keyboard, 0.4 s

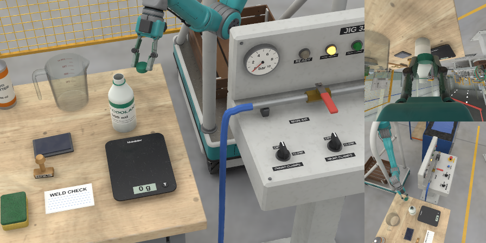R -146 1134 1377, -24 77 -59, 93 0 -36, 34. Camera 2175, -2 71 71, 100 3 0

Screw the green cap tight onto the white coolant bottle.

> a14 r44 s26 q16 x10
